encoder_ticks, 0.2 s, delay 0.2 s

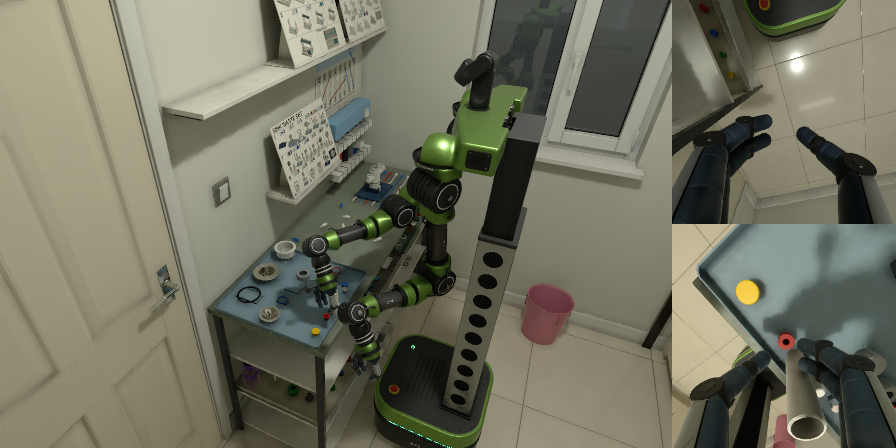R joints -56 45 45 40 -93 87, 376 343 852, 0 0 -100, 87 -50 0, 29, tips 0 -23 146, 12 22 147, -12 23 147. L joints 58 -17 114 -41 -103 -86, 160 479 764, 0 0 -100, -94 35 0, 26, tips 0 22 146, 12 -21 146, -12 -21 146. Torso joints 607. Base. Camera -167 1356 1980, 37 -74 -56, -89 -45 0
1411,2563,2562,2502,992,3039,29,0,-23,146,12,22,147,-12,23,147,2705,1859,3350,1587,871,1070,26,0,22,146,12,-21,146,-12,-21,146,607,0,0,2048

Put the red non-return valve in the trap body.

1401,2557,2529,2475,1063,3069,33,0,-25,146,12,24,147,-12,25,147,2705,1859,3350,1587,871,1070,26,0,22,146,12,-21,146,-12,-21,146,607,0,0,2048
